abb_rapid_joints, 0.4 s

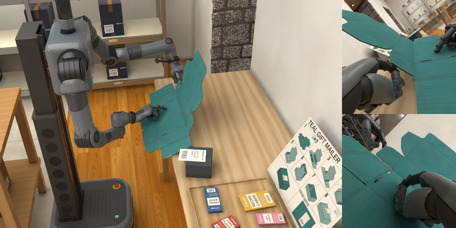R joints 2 19 -69 79 -91 -57 116, 420 55 776, 73 10 -68, 67 15 73, 0, tips 35 77 95, 30 110 121, 6 40 65, -13 38 59. L joints 17 29 4 79 89 -84 -78, 560 253 850, 11 -42 -90, -24 87 -43, 0, tips 35 -77 94, 30 -110 120, 6 -40 65, -13 -37 59. Torso joints 700. Base. Camera 320 -1680 2021, 8 81 -57, 99 -12 -3
T_ROB_R: MoveAbsJ [2.2,18.9,-69.1,79.4,-91.3,-57.4,116.3], vmax, fine, tool0;
T_ROB_R: g_MoveTo 0.0;
T_ROB_R: Set_thumb [35.3,76.9,94.6];
T_ROB_R: Set_index [29.5,110.1,120.6];
T_ROB_R: Set_middle [5.6,40.2,64.7];
T_ROB_R: Set_ring [-13.0,37.6,59.3];
T_ROB_L: MoveAbsJ [16.7,29.1,4.2,78.5,88.8,-84.1,-77.6], vmax, fine, tool0;
T_ROB_L: g_MoveTo 0.0;
T_ROB_L: Set_thumb [35.3,-77.2,94.4];
T_ROB_L: Set_index [29.5,-110.1,120.2];
T_ROB_L: Set_middle [5.6,-40.0,64.9];
T_ROB_L: Set_ring [-13.0,-37.4,59.1];
Set_torso [700.1];
Set_base [0.0,0.0,0.0];

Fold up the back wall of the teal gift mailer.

T_ROB_R: MoveAbsJ [2.2,18.7,-68.9,79.1,-90.9,-57.1,115.9], vmax, fine, tool0;
T_ROB_R: Set_thumb [35.3,75.8,95.3];
T_ROB_R: Set_index [29.6,106.7,121.9];
T_ROB_R: Set_middle [5.6,40.0,65.4];
T_ROB_R: Set_ring [-12.8,37.4,59.7];
T_ROB_L: MoveAbsJ [25.9,26.4,3.8,60.3,89.4,-81.8,-86.7], vmax, fine, tool0;
T_ROB_L: Set_thumb [35.3,-77.7,94.1];
T_ROB_L: Set_index [29.5,-110.4,120.6];
T_ROB_L: Set_middle [5.6,-40.1,65.4];
T_ROB_L: Set_ring [-12.8,-36.6,59.8];
